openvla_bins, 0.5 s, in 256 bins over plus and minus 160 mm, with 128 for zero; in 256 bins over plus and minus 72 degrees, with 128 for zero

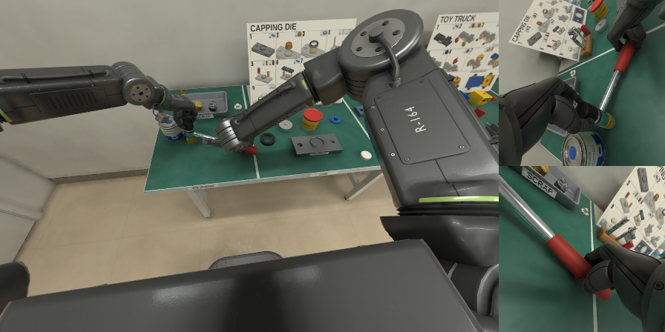R -31 -57 608, 0 55 83, 23 -81 54, 0, tips 13 34 103, 19 48 104, 5 47 104, -9 36 46, -18 35 43. L -205 -144 562, -14 48 87, -69 58 -43, 17, tips 13 -19 104, 12 -59 105, 6 -37 53, -8 -34 48, -18 -34 44. Base. Camera 492, 0 -55 -84

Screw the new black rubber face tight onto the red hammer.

128 128 128 128 128 128 0 128 128 128 128 128 128 128 128 128 128 128 128 128 128 128 128 129 128 119 163 193 5 128 128 128 128 128 128 128 128 128 128 127 127 128 127 127 128 128 128
